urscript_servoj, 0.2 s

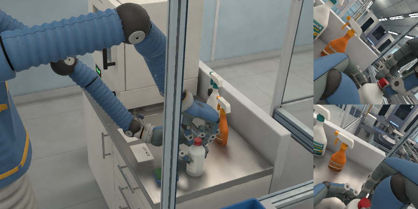R joints 103 5 26 78 61 30 -66, 834 -143 176, 1 2 -100, 99 -15 0, 23, tips 26 46 198, 42 95 199, 11 95 200, -18 65 100. L joints 57 -5 37 26 -69 42 89, 834 -136 93, 21 -96 -21, -98 -22 0, 63, tips 26 -27 198, 37 -116 200, 7 -116 199, -21 -115 193. Torso joints 580. Camera 110 -1296 1143, 36 78 -51, 91 -41 2
servoj([1.8027, 0.0869, 0.4510, 1.3612, 1.0662, 0.5178, -1.1506]) # right
rq_move(217) # right
set_thumb([0.026, 0.046, 0.198]) # right
set_index([0.042, 0.095, 0.199]) # right
set_middle([0.011, 0.095, 0.200]) # right
set_ring([-0.018, 0.065, 0.100]) # right
servoj([0.9949, -0.0870, 0.6436, 0.4608, -1.2035, 0.7301, 1.5577]) # left
rq_move(150) # left
set_thumb([0.026, -0.027, 0.198]) # left
set_index([0.037, -0.116, 0.200]) # left
set_middle([0.007, -0.116, 0.199]) # left
set_ring([-0.021, -0.115, 0.193]) # left
set_torso([0.580])

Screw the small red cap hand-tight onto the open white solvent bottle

servoj([1.7465, -0.0401, 0.4950, 1.2021, 1.4605, 0.8717, -1.0220]) # right
rq_move(242) # right
set_thumb([0.029, 0.072, 0.191]) # right
set_index([0.040, 0.085, 0.196]) # right
set_middle([0.010, 0.083, 0.195]) # right
set_ring([-0.018, 0.066, 0.096]) # right
servoj([0.9947, -0.0876, 0.6453, 0.4621, -1.2014, 0.7315, 1.5529]) # left
rq_move(175) # left
set_thumb([0.025, -0.057, 0.192]) # left
set_index([0.037, -0.098, 0.196]) # left
set_middle([0.007, -0.107, 0.197]) # left
set_ring([-0.021, -0.109, 0.192]) # left
